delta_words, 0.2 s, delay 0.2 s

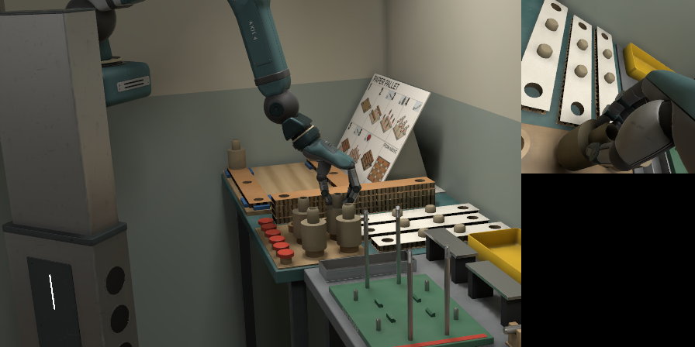R 141 482 1577, 0 100 0, 95 0 -31, 21, tips 15 29 125, 21 64 126, 4 65 125. Base. Camera 563, -1 25 97, 100 6 0

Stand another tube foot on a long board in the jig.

R up 15 away 1 tipaway 0 close 18t502514495i500489496m501495498 B500500500
